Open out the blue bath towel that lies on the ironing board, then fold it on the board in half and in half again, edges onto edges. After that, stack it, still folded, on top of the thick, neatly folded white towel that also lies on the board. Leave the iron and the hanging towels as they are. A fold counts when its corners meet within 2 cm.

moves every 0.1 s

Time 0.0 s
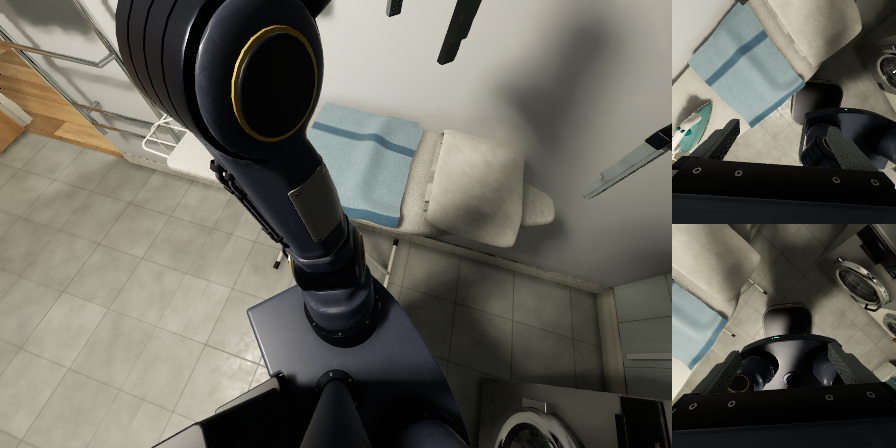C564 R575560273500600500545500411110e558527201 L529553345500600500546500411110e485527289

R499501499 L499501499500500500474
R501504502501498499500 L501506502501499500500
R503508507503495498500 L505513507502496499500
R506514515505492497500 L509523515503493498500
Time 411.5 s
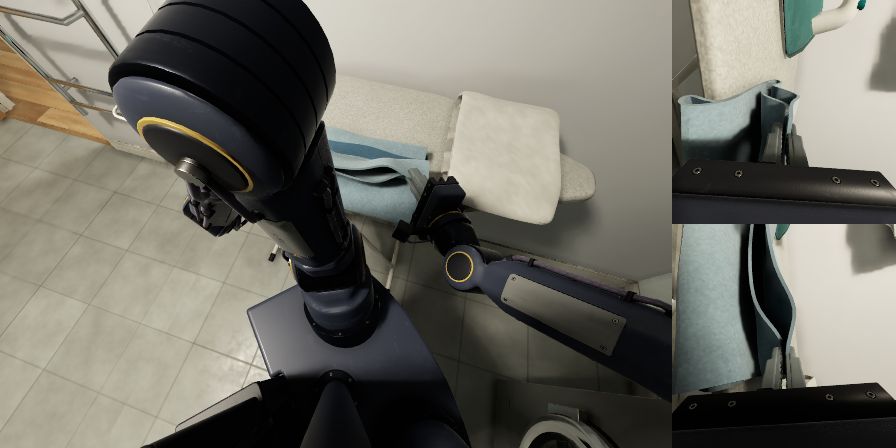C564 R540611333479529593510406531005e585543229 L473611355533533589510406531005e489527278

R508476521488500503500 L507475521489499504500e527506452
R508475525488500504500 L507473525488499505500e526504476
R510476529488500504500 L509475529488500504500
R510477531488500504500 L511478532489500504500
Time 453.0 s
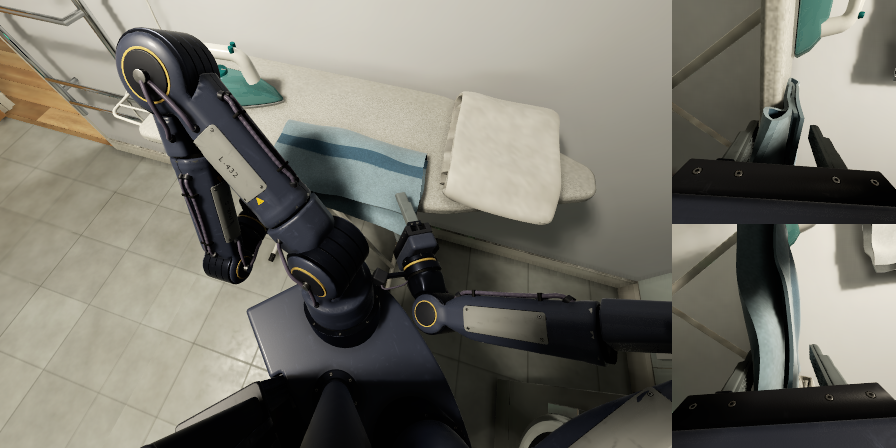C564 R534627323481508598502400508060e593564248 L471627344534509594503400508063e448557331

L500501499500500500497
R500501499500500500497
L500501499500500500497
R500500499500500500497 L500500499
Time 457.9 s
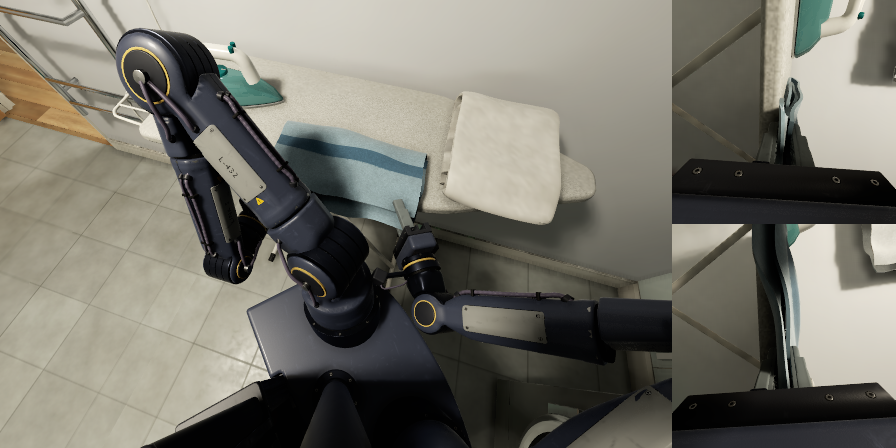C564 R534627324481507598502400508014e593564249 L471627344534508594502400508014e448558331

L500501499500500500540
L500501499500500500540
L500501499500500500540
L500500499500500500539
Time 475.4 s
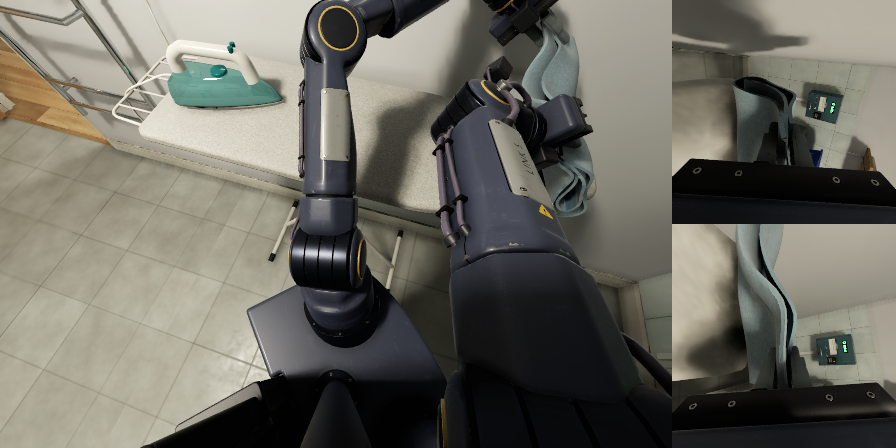C564 R591582322588542523545412486013e524537235 L611582386584546470544411486013e499565358

R484513504499501495500e499505509 L484513503499500495500
R485514504499500495500e499506510 L485514503498500494500
R485515503499500495500e498506510 L485515503498501494500
R486516503498500494500e496508511 L486515503498501494500
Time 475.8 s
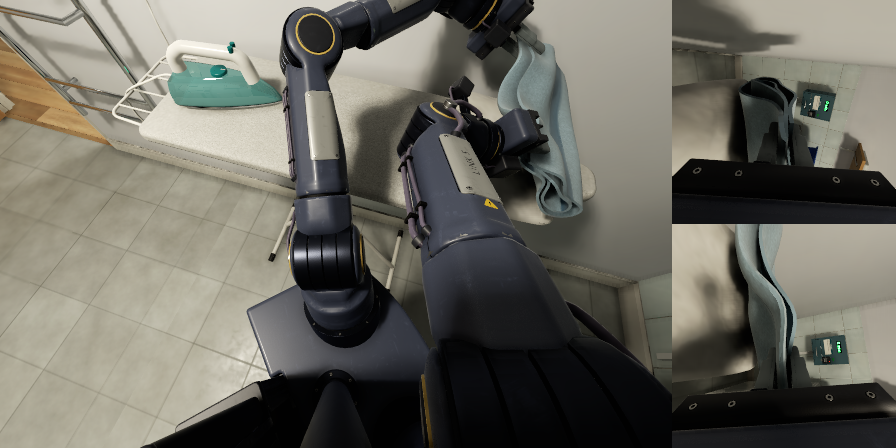C564 R585587324591536522540409487013e523539239 L605587388587539469537408488013e490569361

R487517503498500494500e494509512 L487516503498500494500
R487516502499500494500e495509512 L487516503498500493500
R487517502499500495500e495510512 L487517502498500493500
R489517502498500495500e495511512 L488516502498500494500
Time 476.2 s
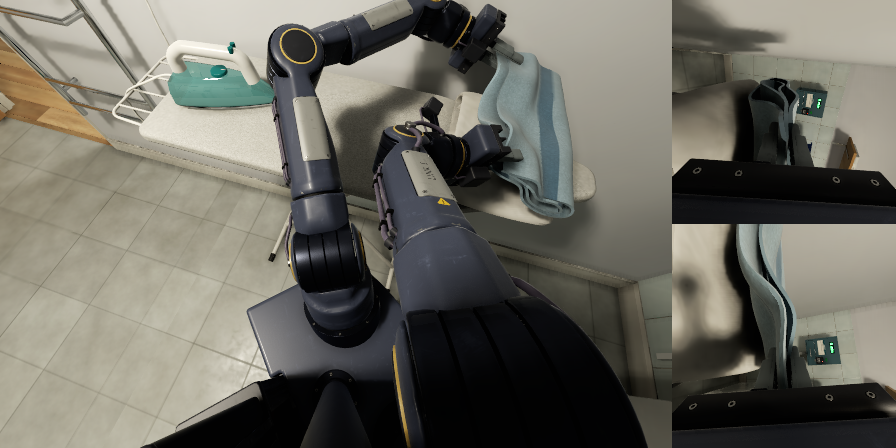C564 R579594326593529521532406489013e521543244 L600594390590530468529405491013e483576363

R489518502498500495500e495512513 L489517502498500494500
R490517502499500495500 L491517501498500494500
R492515501499500495500 L492515501499500495500
R493513500499500496500 L493513501499500496500
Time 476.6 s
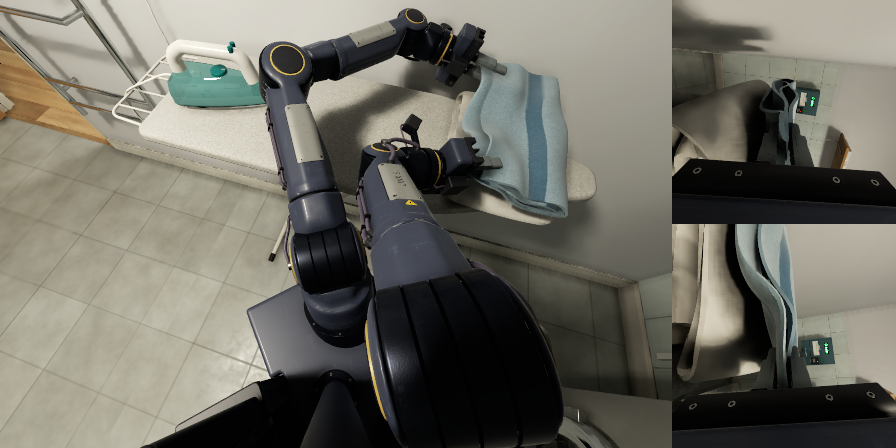C564 R575601327595523520525404492013e518548249 L596601391592522467521402493013e478584365

R494510500499500497500 L495509501499500496500
R496508500 L496507500
R497505500500500498500 L498504499
L499502498500500499500
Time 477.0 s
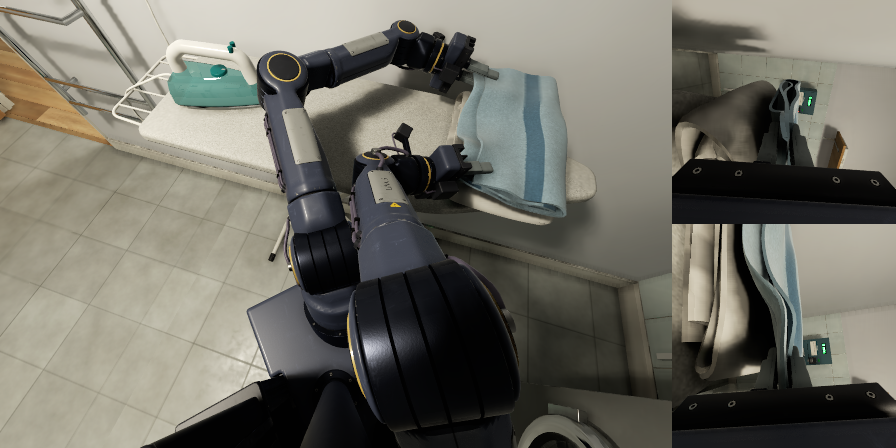C564 R573605328596520520521403493013e516551251 L594605392593518467517402494013e476588365

R499501499
hold
hold
hold
hold
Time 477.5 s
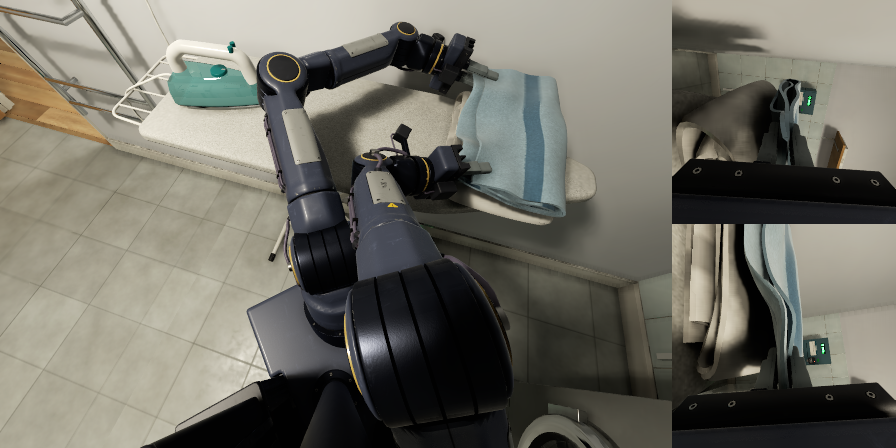C564 R573605328596519520521402493013e516551251 L594605392593517467516401494013e476588365

R500500498500500500493 L500500499500500500494e499505501
R500500498500500500493 L500500499500500500494e497516503
R500501499500500500493 L499500499500500500494e495525504
R499501499500500499495 Le496528504
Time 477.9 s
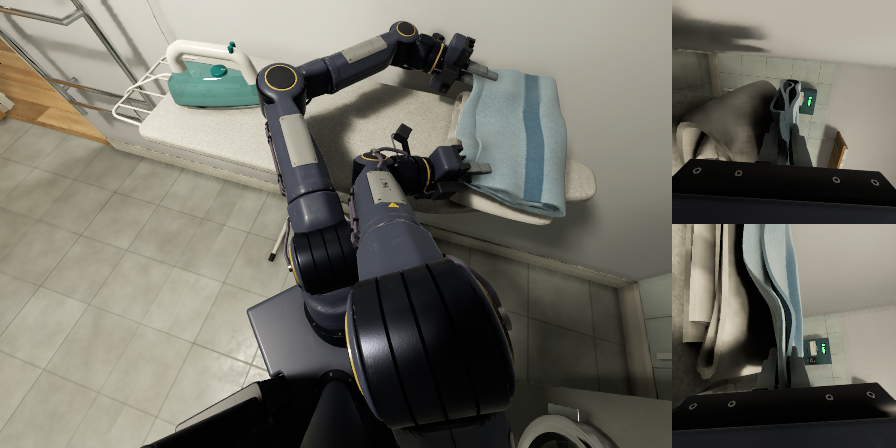C564 R573606328596520520521403493011e516551251 L593605392593517467516402494011e475594367

R499500499500500499495 L500500498500500499495e499527504
R500500498500500499495 L500500498500500499495e501530504
R500500498500500500534 L500500499500500500534e501528502
L499500499e501518501
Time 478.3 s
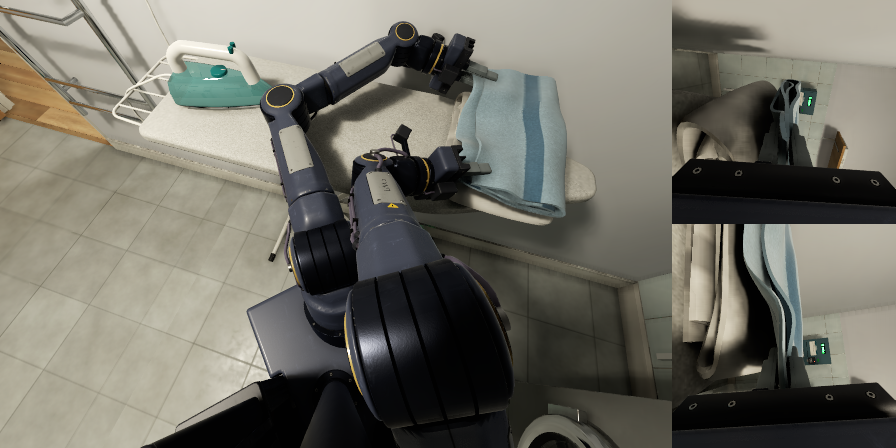C564 R573605328596520520521403493011e516551251 L594605392593517467517402494011e475606368

R500499499 L500499498
R500495499 L500495498
R501494498 L501493498
R501493498 L501491498
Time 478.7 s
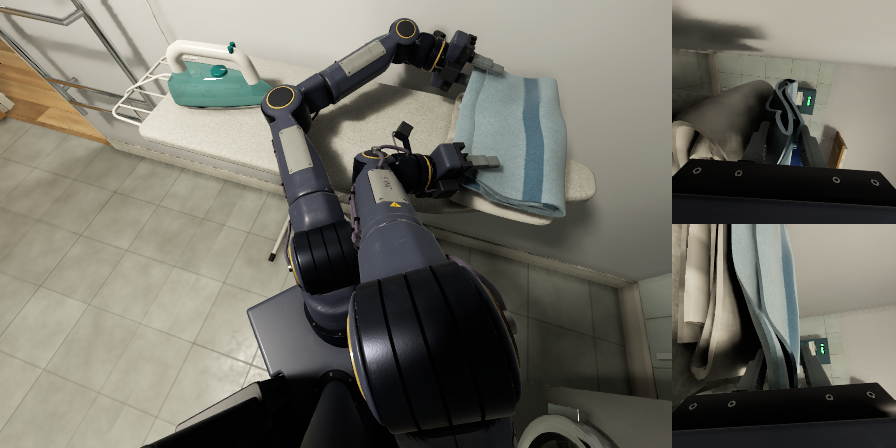C564 R573604328596519520521402493041e516550250 L594604392593517467517402494034e475607368

R501493498e508495498 L502492498
R501494498 L501495498
R500497499 L500498499
R495499500 L494499501
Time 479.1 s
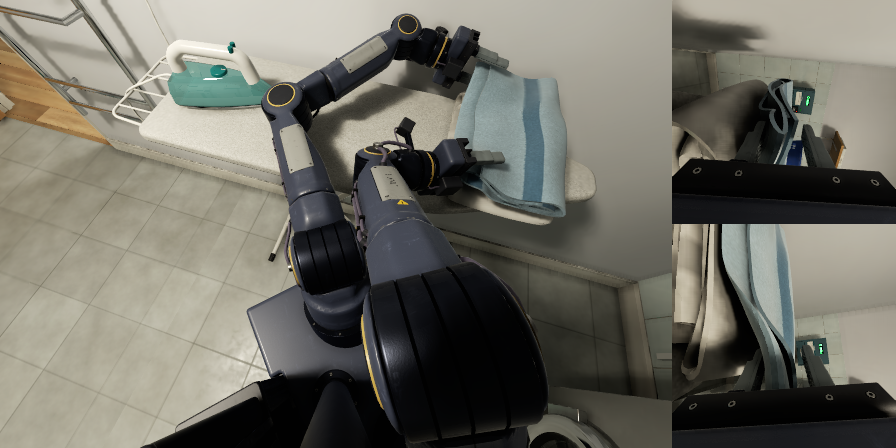C564 R574601328596519520521402493045e518549250 L594601392593517467516401495045e476605368

R489501502 L489499502
R482501504 L482499504
R476500506e496506505 L477500505
R474500506e496507505 L474500507
